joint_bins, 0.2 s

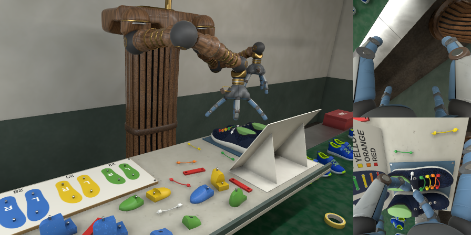R joints 10 98 -106 111 83 -81 -31, 550 80 157, 16 -13 -98, -65 73 -21, 13, tips 0 -17 163, 146 0 157, 1 16 163, -146 0 157. L joints -56 -66 102 135 80 -115 97, 267 605 220, 0 0 -100, 0 -100 0, 195, tips 0 110 179, 110 0 179, 0 -110 179, -110 0 179. Torso joints 494. Base. Camera 1336 -947 557, -74 60 -31, 62 79 4

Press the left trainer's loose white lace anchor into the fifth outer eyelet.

145 127 130 137 128 146 59 18 128 128 128 128 128 128 128 128 128 128 128 128 127 127 129 128 129 127 129 255 128 128 128 128 128 128 128 128 128 128 128 128 126 128 128 128
